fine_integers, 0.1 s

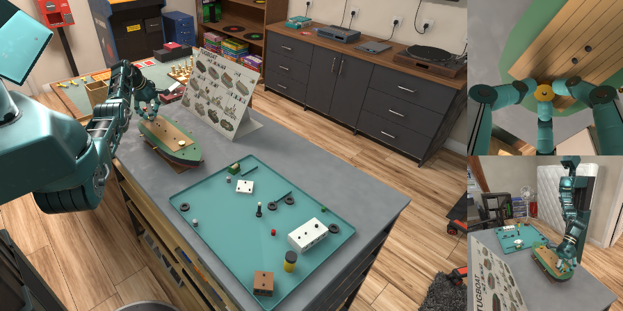R 493 513 935, 2 2 -100, -98 -20 -2, 20, tips 0 -20 152, 16 9 152, -14 8 152. Base. Camera 42 -527 1586, 52 58 -63, 75 -67 0
49328,51343,93453,-24103,19689,14,1984,0,-1980,15210,1590,918,15186,-1429,825,15184,0,0,0

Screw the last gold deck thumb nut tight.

49521,51289,93477,-24030,19768,10,2132,0,-2116,15157,1686,1016,15130,-1526,924,15127,0,0,2
